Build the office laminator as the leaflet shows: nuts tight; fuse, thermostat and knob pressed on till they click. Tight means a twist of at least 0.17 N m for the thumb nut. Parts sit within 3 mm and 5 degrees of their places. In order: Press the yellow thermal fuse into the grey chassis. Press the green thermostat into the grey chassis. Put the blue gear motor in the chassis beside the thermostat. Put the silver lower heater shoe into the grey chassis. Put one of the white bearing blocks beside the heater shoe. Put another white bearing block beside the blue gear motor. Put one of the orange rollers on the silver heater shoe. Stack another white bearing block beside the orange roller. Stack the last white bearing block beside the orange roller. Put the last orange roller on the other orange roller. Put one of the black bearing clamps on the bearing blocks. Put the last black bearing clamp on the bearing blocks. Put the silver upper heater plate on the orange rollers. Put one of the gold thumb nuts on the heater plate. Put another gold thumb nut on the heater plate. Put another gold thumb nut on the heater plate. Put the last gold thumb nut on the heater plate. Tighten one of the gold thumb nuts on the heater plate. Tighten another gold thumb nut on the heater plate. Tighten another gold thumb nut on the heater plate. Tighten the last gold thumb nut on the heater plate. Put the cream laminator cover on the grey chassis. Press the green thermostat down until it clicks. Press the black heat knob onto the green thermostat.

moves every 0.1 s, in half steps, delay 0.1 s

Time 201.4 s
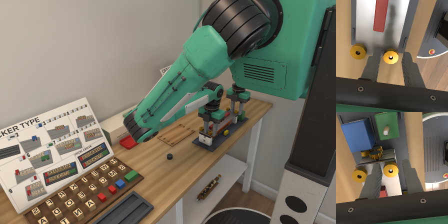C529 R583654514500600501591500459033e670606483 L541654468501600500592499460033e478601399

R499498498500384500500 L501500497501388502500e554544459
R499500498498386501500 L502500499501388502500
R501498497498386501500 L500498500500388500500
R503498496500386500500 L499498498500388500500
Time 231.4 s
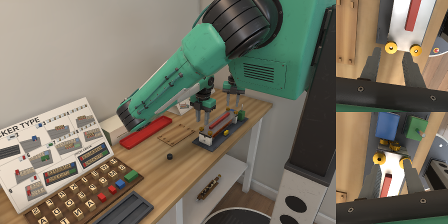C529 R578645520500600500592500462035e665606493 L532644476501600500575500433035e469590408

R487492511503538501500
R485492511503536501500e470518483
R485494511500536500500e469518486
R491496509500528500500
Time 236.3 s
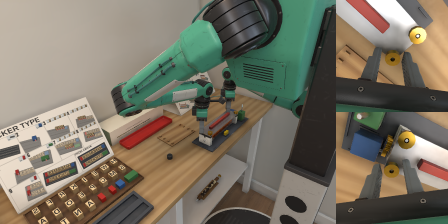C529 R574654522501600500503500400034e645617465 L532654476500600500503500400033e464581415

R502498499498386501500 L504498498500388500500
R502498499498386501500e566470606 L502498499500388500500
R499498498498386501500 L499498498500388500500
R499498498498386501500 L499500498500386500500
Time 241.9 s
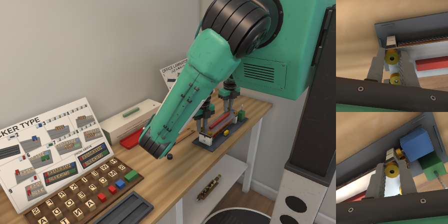C529 R574654523501600500596499528021e666598512 L532654476501600500596500529023e483604397

R498498496501614502500 L500498500503616501500
R498498496501612502500 L500498500503614501500
R498498496501612502500e467546407 L500498500500614500500e452446543
R498498496500614500500 L502496499500614500500
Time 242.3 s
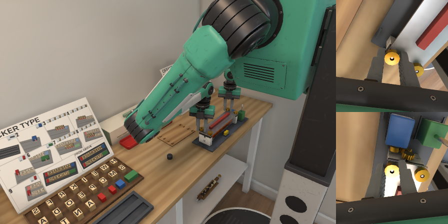C529 R574654523500600500585500448022e661608492 L532654476500600500586500448023e472594405

R498498496500614500500 L502496499502614499500
R496498497501612502500e438534399 L502496499502614499500
R496498497503612501500 L502496499500616500500
R496498497503612501500e423522404 L502496499500614500500
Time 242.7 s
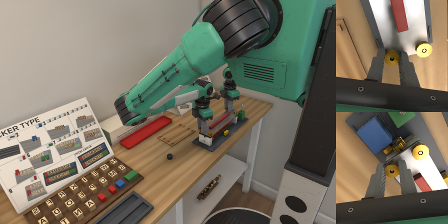C529 R574654523500600500519500402022e649616471 L532654476500600500518500402023e465583414

R499498498500586500500 L502496499502584499500
R499498498500544500500 L502496499502542499500
hold
L502496499501502502500
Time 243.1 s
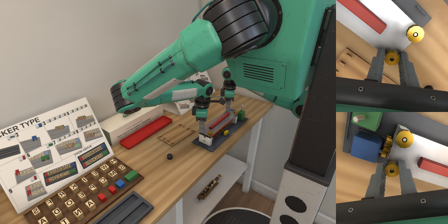C529 R574654523501600500479500402021e641618461 L532654476501600500479500402023e463578418

hold
L502496499500500500500
hold
R499498498501500502512 L502496499500500500515
R499498498501472502500 L502496499500470500511
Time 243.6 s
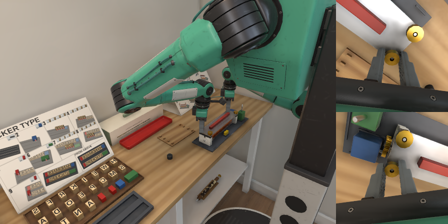C529 R574654523501600500479500402025e641618461 L532654476500600500479500402023e463578418

R499498498500426500500e553490565 L502496499500426500500
R501498497500396500500 L501500497500398500500
R504500498500388500500e570474604 L501502497500388500500
R501498497498386501500 L501502497500386500500
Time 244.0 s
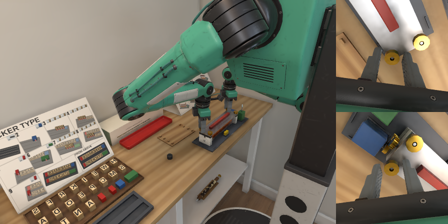C529 R573654522500600501534501406033e654614477 L532654476500600500534500406034e467587411

R501498497497386499500 L499500498500386500500e531546463
R501498497500386500500 L498500496500388500500
R500498500500388500500 L500500496500388500500
R501498497498388501500 L501498497500388500500
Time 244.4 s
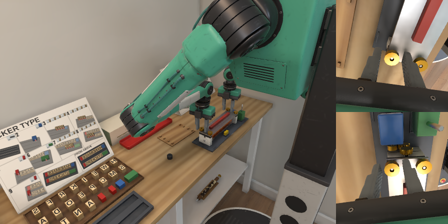C529 R574654522500600501593500462033e663606499 L532654476501600500592499462034e475597402

R502498499497388499500e519448600 L501498497501388502500
R502498499500386500500 L499500498499388503500
R500498500500388500500 L499500498500388500500
R499498498497388499500 L501498497500388500500e561540471
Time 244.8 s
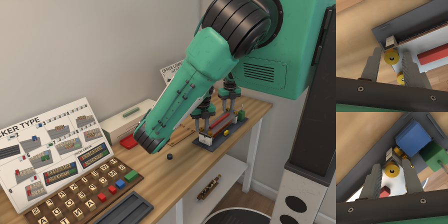C529 R574654523500600501585499552033e666595518 L532654476501600500585500552034e487607395

R499498498497388499500 L501498497500388500500
R501498497500416500500 L501500497501416502500
R501498497500460500486 L501500497501460502486
R498496496498516501500 L499498498501516502500
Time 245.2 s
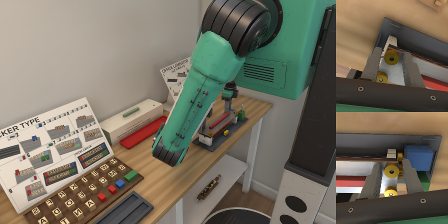C529 R574654523500600501543499590032e666588528 L532654476500600500543500590033e498613391

R499498498500570500500 L499498498500572500500e449474522
R497498499501604502500 L500498500502604499500
R497498499501614502500 L500496500502612499500
R497498499500614500500 L500496500500614500500e434454538
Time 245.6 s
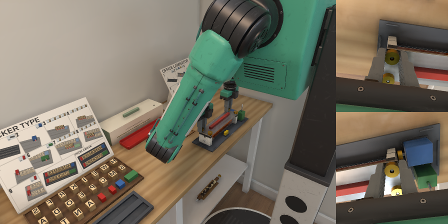C529 R574654523500600500588500548023e666595517 L532654476500600500588500548021e486606395

R497498499500614500500 L500498500500616500500
R497498499503614501500 L500498500500614500500
R497498499503614501500 L500498500500614500500
R497498499501614502500 L500498500502614499500
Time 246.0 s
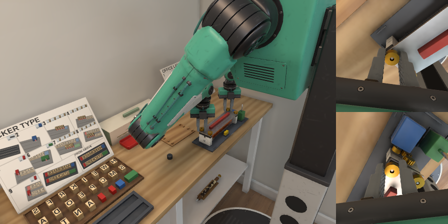C529 R574654523501600500597499478023e663606499 L532654476500600500597500477021e475596403

R497498499501616502500 L499498498502614499500e455446541
R497498499503616501500 L499498498500614500500
R497498499503614501500e443534399 L499498498500614500500
R498498501501614502500 L501498497500614500500
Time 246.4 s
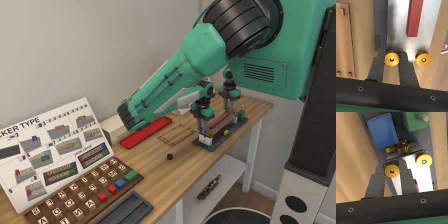C529 R574654523500600500539500408022e653614477 L532654476501600500539499408021e467586412

R500498500501614502500e425524403 L501498497503614501500
R500498500502588499500 L501496497503586501500
R502498499502544499511 L499496498500542500512
R502498499500486500500 L501496497498484501500
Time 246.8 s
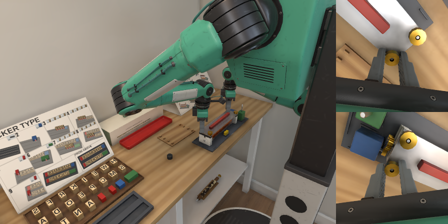C529 R574654523500600500482500402022e642618462 L532654476500600500481501402021e463578418

R502498499500430500500e551488564 L501496497500428500500
R502498499500398500500 L504498498500396500500
R502498499500388500500e570472604 L502500499500388500500
R501500497500386500500 L500500500500388500500
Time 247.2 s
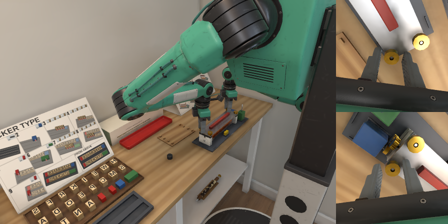C529 R574654523501600500534500406033e654614478 L532654476501600500534500406033e467586411

R501500497500386500500 L499500498500388500500
R501498497498388501500 L498500496498388501500e535546466
R499496498498388501500 L500498496498388501500
R499498498498388501500e527450602 L501498497501388502500
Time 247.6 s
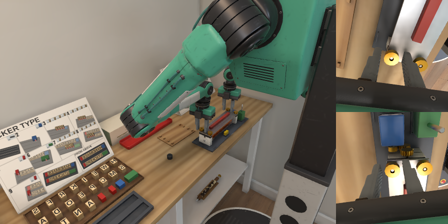C529 R574654523500600501592500462033e663605499 L532654476501600499592499462033e475597403

R501498497500388500500 L501500497501388502500
R501498497500386500500 L499500498500386500500
R500498496497386499500 L499498498500386500500
R501498497497388499500 L501498497500388500500e561538471
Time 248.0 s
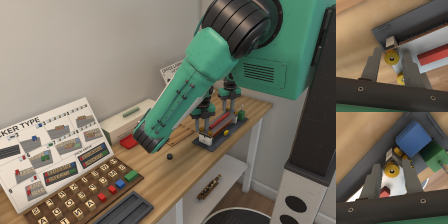C529 R574654523500600501590499543033e666594519 L532654476501600500590499543033e487607395

R499498498500390500500 L501500497501390502500
R499498498500416500500 L501500497501416502500
R499496498500458500500 L501498497500458500500
R500496496498488501500 L499498498500488500500
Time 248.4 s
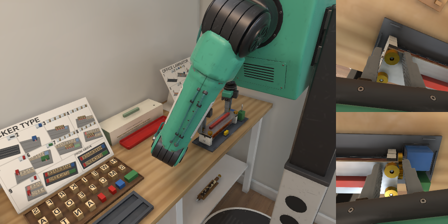C529 R574654523500600501543499590033e665588528 L532654476501600500543500590033e498612391

hold
R499498498500500500500 L501498497
hold
hold
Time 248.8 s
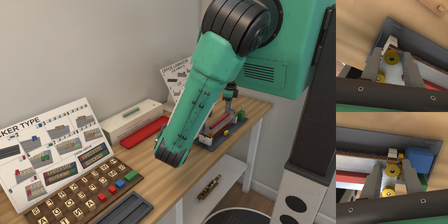C529 R574654523500600500540500592033e665587529 L532654476501600500541500591033e498612391

hold
R501500497500546500487 L501498497503546501486
R501500497500594500500 L501498497503592501500e435468527
R500498496500612500500 L499498498500612500500
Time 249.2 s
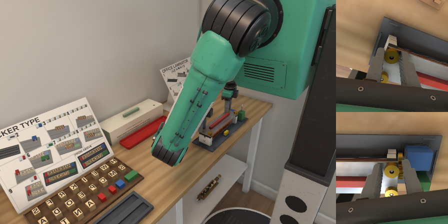C529 R574654523500600500568500573023e666591524 L532654476500600500568500573023e491609393

R499498498502612499500 L500498500500614500500
R498498496500612500500 L501498502500614500500
R500498496501614502496 L501498502502614499500
R498498496501614502500 L501498502502612499500e446448541
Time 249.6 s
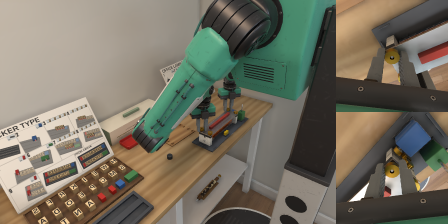C529 R574654523500600500599500489021e665601508 L532654476500600500599500489023e479600400

R498498496500612500500 L502498499502612499500
R498498496500612500500 L502496499500614500500
R496498497503614501500 L502496499500614500500
R496498497503614501500 L501496497500612500500
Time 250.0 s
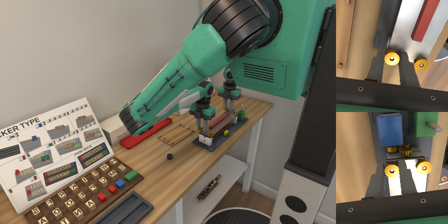C529 R574654523501600500567500425021e658611486 L532654476500600500566500425022e469590409

R497498499501612502500e437534401 L501498497502612499500
R497498499501612502500 L499498498502612499500
R497498499501606502500e429520412 L499498498500606500500
R497498499500568500500 L499498498501568502500
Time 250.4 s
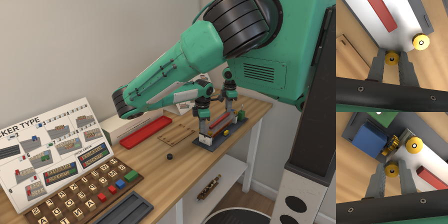C529 R574654523500600500492500400021e645617465 L532654476501600500491500400021e464579417

R497498499500520500512 L499498498501520502512
R498498501501460502500 L499498498500460500500
R500500500501414502500e560486575 L499496498500412500500e513536472
R502498499500390500500 L501498497500390500500
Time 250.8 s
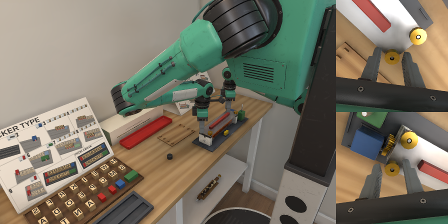C529 R573654523500600500511500401033e649616470 L532654476500600500512500401033e464581415

R502498499500386500500 L502498499500388500500
R501498497500386500500e557462606 L501500497500388500500
R501498497500386500500 L501500497500386500500
R501496497498386501500 L501500497500388500500
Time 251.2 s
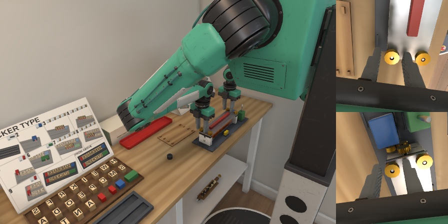C529 R574654523501600501581500442033e661608492 L532654476501600500581499442033e471592406

R499498498498386501500 L501500497498388501500
R499498498498388501500 L499498498498388501500e544544468
R499498498498388501500 L499498498501388502500
R499496498500388500500 L501498497501388502500
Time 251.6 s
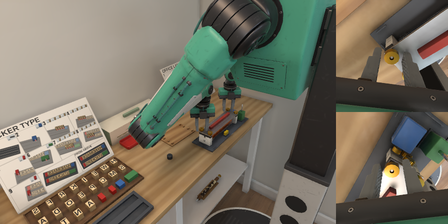C529 R574654523500600501595500531033e666598512 L532654476500600500595500531033e481602398

R499496498500388500500 L502500499500388500500
R501496497499388498500 L502500499500388500500e564540472
R501498497499394498500 L501500497501394502500
R499498498498432501500 L501498497501432502500
